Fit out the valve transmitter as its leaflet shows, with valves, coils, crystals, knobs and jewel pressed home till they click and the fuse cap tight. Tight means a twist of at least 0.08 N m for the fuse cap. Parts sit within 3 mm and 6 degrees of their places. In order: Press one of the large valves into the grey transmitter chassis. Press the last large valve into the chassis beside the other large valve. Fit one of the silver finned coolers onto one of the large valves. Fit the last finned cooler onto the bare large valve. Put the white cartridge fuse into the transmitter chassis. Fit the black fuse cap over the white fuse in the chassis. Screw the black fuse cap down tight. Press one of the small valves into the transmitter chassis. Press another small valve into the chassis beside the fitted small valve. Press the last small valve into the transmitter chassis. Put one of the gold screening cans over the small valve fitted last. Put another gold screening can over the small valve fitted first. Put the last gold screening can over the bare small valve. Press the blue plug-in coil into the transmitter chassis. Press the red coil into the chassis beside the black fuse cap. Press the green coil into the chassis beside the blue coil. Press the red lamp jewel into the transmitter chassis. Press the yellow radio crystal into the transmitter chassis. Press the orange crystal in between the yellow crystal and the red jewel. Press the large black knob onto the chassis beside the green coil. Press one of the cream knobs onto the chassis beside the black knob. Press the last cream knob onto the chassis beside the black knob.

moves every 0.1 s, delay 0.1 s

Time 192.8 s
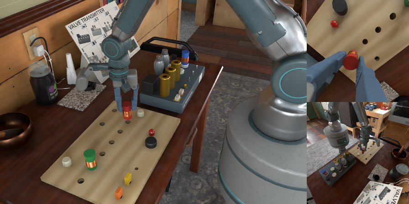C538 R474658445500600500401500490032e528517423

R503452504
R506446510
R512450525
R520460540
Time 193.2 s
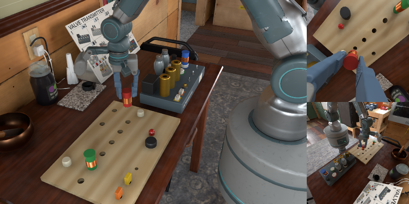C538 R475638448499600500401499490032e540507420

R526472553
R529479558
R531483559
R532485558
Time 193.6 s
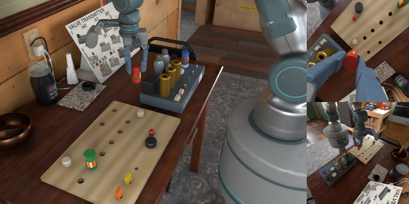C538 R487625472499600499401499490032e549505428

R531486559
R530486561
R530485562
R531484562
